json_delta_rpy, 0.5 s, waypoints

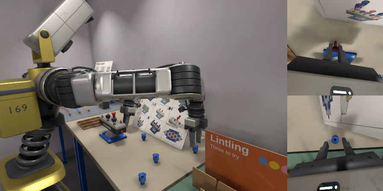R 483 -372 53, 0 0 -100, 100 0 0, 44. L 447 73 35, -25 7 -97, -26 -97 0, 17. Base. Camera -137 -681 405, 70 69 -20, 70 -71 -5

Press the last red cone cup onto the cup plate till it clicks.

{"right": {"position": {"x": -0.1, "y": 0.1, "z": 0.2}}, "left": {"position": {"x": -3.4, "y": -0.6, "z": 111.6}, "rotation": {"roll": -0.1, "pitch": -0.4, "yaw": 2.2}, "grip": 0.00}, "base": {"forward": -0.1, "left": 0.1, "turn_left": 0.0}}
